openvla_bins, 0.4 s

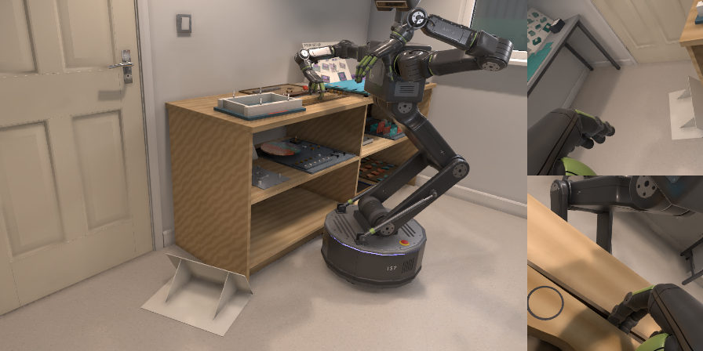R 279 -431 2210, -4 93 38, 69 30 -66, 47, tips 15 17 124, 24 78 125, 7 79 125, -10 40 59, -20 38 54. L 378 -329 1398, -3 93 36, 99 -1 13, 96, tips 15 12 123, 21 -106 124, 4 -106 125, -13 -107 122, -28 -104 102. Base. Camera 1254, 3 -93 -37

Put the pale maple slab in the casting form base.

126 111 120 128 131 129 86 128 128 128 128 128 128 128 128 128 128 128 128 128 128 128 128 128 128 128 128 128 255 128 128 128 128 128 128 128 128 128 128 128 128 128 128 128 128 128 128
